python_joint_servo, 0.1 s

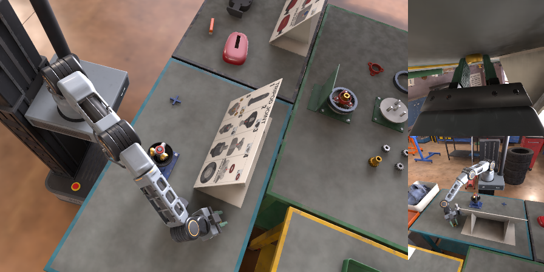R joints 34 78 44 56 57 75, 678 -263 24, 57 46 -68, -62 78 0, 29. Torso joints 524. Base. Camera 582 -511 1150, -3 44 -90, 97 24 9
arm.servo_j([0.599, 1.363, 0.760, 0.978, 0.999, 1.316])
arm.gripper.move(0.029)
torso.move(0.524)
base.move(0.000, 0.000, 0.000)

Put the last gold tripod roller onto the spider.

arm.servo_j([0.601, 1.348, 0.774, 0.977, 1.001, 1.316])
arm.gripper.move(0.000)
